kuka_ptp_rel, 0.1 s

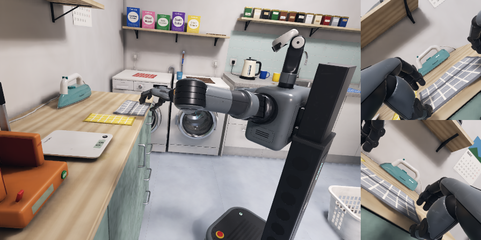R joints 72 21 -73 77 -2 -31 81, 684 214 924, 52 41 -75, 59 46 66, 40, tips 17 19 124, 26 75 124, 6 75 124, -15 75 121. L joints 74 98 -91 137 9 -83 113, 568 342 952, 52 34 -78, -65 -44 -62, 40, tips 17 -19 124, 26 -74 124, 6 -75 124, -15 -75 121. Torso joints 503. Camera -252 971 1282, 63 -68 -36, -71 -70 9

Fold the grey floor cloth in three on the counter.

R: PTP_REL {A1 0.12, A2 -0.39, A3 0.02, A4 -0.66, A5 -0.03, A6 0.26, A7 0.04}
R: GRIP(39.6)
L: PTP_REL {A1 -0.84, A2 -1.83, A3 -0.52, A4 -0.86, A5 -0.84, A6 -2.51, A7 1.10}
L: GRIP(40.0)
